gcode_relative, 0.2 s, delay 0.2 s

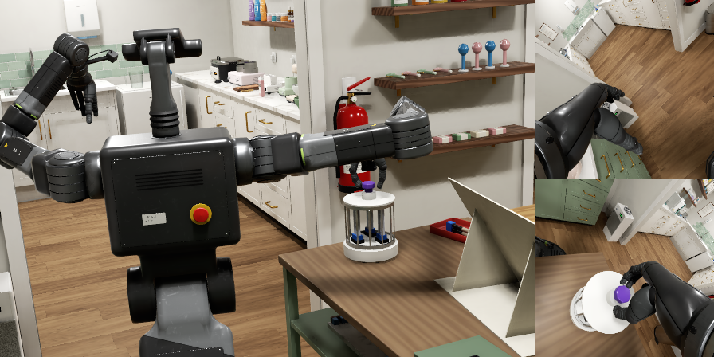R 257 -527 1093, 1 1 -100, 60 80 2, 44, tips 15 17 124, 24 76 125, 6 76 125, -10 40 66, -21 39 59. L 467 217 1311, 0 0 -100, -100 0 0, 96, tips 15 12 123, 21 -106 124, 4 -106 125, -13 -107 122, -28 -104 102. Base. Camera -1632 -53 1625, 96 -10 -25, -12 -99 -7

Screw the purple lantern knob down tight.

T1 G91 G1 X0.3 Y0.1 Z-0.1 A-0.2 B0.2 C21.9 S44.2
T2 G91 G1 X0.4 Y0.3 Z-0.2
